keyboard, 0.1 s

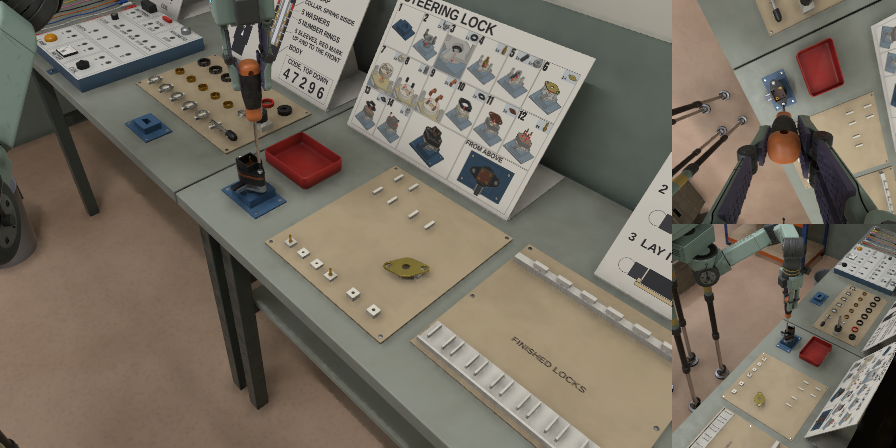R -132 426 799, 0 100 0, 95 0 32, 31. Base. Camera 682, 0 68 73, 100 0 0

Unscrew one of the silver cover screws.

> d1 e13 x9
